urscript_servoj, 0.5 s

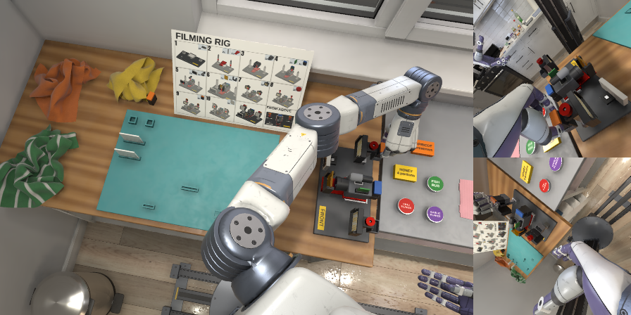R joints 37 64 -58 111 -59 65 -100, 365 -130 278, -47 88 4, 19 15 -97, 96, tips 15 -12 123, 21 106 124, 4 106 125, -13 107 122, -28 104 102. L joints 64 15 -61 37 89 -102 -127, 591 158 156, 3 -4 -100, 82 57 1, 15, tips 17 -24 125, 17 -64 126, 6 -45 63, -10 -43 55, -22 -42 51. Torso joints 905. Base. Camera 38 188 1139, 21 23 -95, 74 -68 0
servoj([0.6536, 1.1164, -1.0118, 1.9353, -1.0248, 1.1420, -1.7405]) # right
rq_move(0) # right
set_thumb([0.015, -0.012, 0.123]) # right
set_index([0.021, 0.106, 0.124]) # right
set_middle([0.004, 0.106, 0.125]) # right
set_ring([-0.013, 0.107, 0.122]) # right
set_little([-0.028, 0.104, 0.102]) # right
servoj([1.1158, 0.2554, -1.0702, 0.6405, 1.5545, -1.7830, -2.2157]) # left
rq_move(215) # left
set_thumb([0.017, -0.024, 0.125]) # left
set_index([0.017, -0.064, 0.126]) # left
set_middle([0.006, -0.045, 0.063]) # left
set_ring([-0.010, -0.043, 0.055]) # left
set_little([-0.022, -0.042, 0.051]) # left
set_torso([0.905])
set_base([0.000, 0.000, 0.0000])

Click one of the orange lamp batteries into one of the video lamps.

servoj([0.6540, 1.1157, -1.0119, 1.9343, -1.0249, 1.1425, -1.7403]) # right
servoj([1.1057, 0.2380, -1.0736, 0.6003, 1.5432, -1.7661, -2.2457]) # left
rq_move(254) # left
set_thumb([0.019, -0.048, 0.117]) # left
set_index([0.019, -0.042, 0.117]) # left
set_little([-0.021, -0.042, 0.051]) # left
